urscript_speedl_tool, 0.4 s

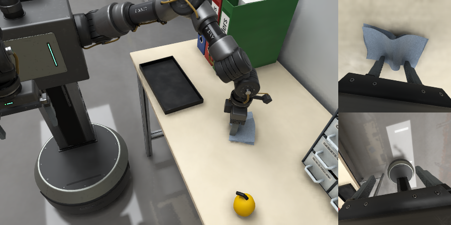R -342 519 414, 0 100 0, -94 0 -34, 110. L 228 754 608, -1 100 1, -18 1 -98, 54. Camera 769, 0 75 66, 100 0 0

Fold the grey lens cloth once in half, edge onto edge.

speedl(in_tool([0.000, 0.000, 0.000, 0.00, 0.00, 0.00]), a=5) # right
rq_move(0) # right
speedl(in_tool([0.000, -0.002, 0.010, 0.00, 0.00, 0.00]), a=5) # left
rq_move(131) # left
